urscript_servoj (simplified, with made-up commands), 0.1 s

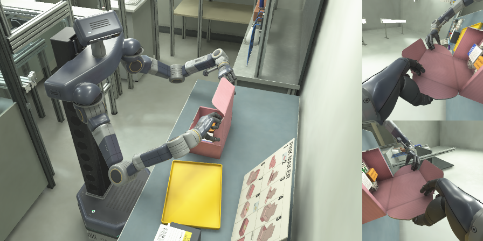R joints 34 57 -30 78 99 -70 -84, 613 -123 1042, 64 53 -56, -14 80 59, 63, tips 14 7 125, 24 85 125, 6 85 125, -10 40 66, -21 39 60. L joints 44 62 -41 75 112 -68 -89, 614 163 1043, 64 -53 -56, 14 79 -59, 62, tips 14 -7 124, 24 -84 125, 6 -85 125, -10 -40 66, -21 -39 59. Torso joints 466. Base. Camera 785 -1152 1954, -23 73 -64, 95 31 0
right: servoj([0.5897, 0.9961, -0.5250, 1.3653, 1.7265, -1.2275, -1.4678])
right: rq_move(87)
right: set_thumb([0.014, 0.007, 0.125])
right: set_index([0.024, 0.085, 0.125])
right: set_middle([0.006, 0.085, 0.125])
right: set_ring([-0.010, 0.040, 0.066])
right: set_little([-0.021, 0.039, 0.060])
left: servoj([0.7657, 1.0839, -0.7177, 1.3093, 1.9515, -1.1809, -1.5545])
left: rq_move(89)
left: set_thumb([0.014, -0.007, 0.124])
left: set_index([0.024, -0.084, 0.125])
left: set_middle([0.006, -0.085, 0.125])
left: set_ring([-0.010, -0.040, 0.066])
left: set_little([-0.021, -0.039, 0.059])
set_torso([0.466])
set_base([0.000, 0.000, 0.0000])

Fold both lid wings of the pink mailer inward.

right: servoj([0.5922, 0.9910, -0.5285, 1.3824, 1.7160, -1.2176, -1.4533])
right: rq_move(100)
right: set_thumb([0.015, 0.007, 0.124])
right: set_index([0.024, 0.080, 0.125])
right: set_middle([0.006, 0.080, 0.125])
right: set_ring([-0.010, 0.040, 0.067])
left: servoj([0.7683, 1.0841, -0.7200, 1.3178, 1.9482, -1.1765, -1.5424])
left: rq_move(103)
left: set_thumb([0.015, -0.008, 0.124])
left: set_index([0.024, -0.080, 0.125])
left: set_middle([0.006, -0.080, 0.125])
left: set_little([-0.021, -0.039, 0.060])
set_base([0.000, 0.000, 0.0003])
